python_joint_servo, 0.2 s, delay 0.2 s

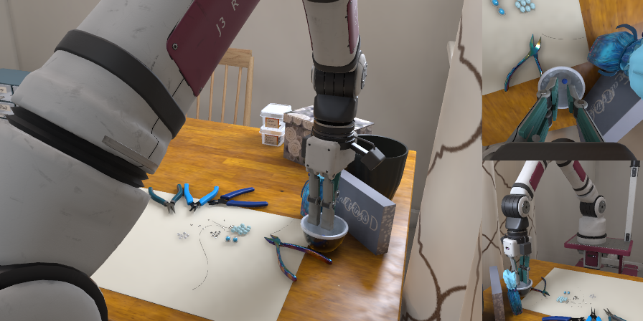R joints 22 40 15 96 -14 44 -74, 868 -108 62, 1 0 -100, 96 -29 1, 14. Torso joints 305. Camera 196 -215 447, 85 34 -40, 37 -93 2
arm.servo_j([0.376, 0.702, 0.255, 1.683, -0.237, 0.771, -1.283])
arm.gripper.move(0.014)
torso.move(0.305)

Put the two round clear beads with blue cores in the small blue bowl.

arm.servo_j([0.325, 0.605, 0.322, 1.812, -0.267, 0.752, -1.343])
arm.gripper.move(0.017)
